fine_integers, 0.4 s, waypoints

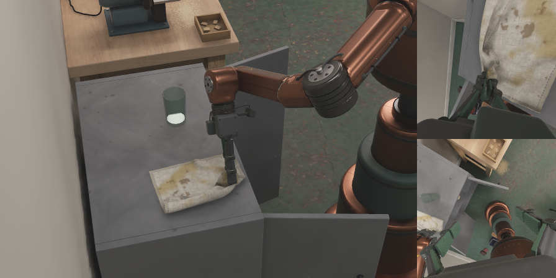R 502 94 1326, 0 0 -100, 0 -100 0, 138. L 315 648 937, -33 35 -88, 60 -64 -48, 3. Camera -309 1710 2177, 41 -62 -67, -85 -53 -3
50201,9365,132593,-31413,14,13,13797,31484,64775,93733,-24734,-9814,2545,322

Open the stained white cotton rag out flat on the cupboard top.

50160,9371,132631,-31407,4,25,13797,31693,64489,93190,-24286,-9621,2703,0
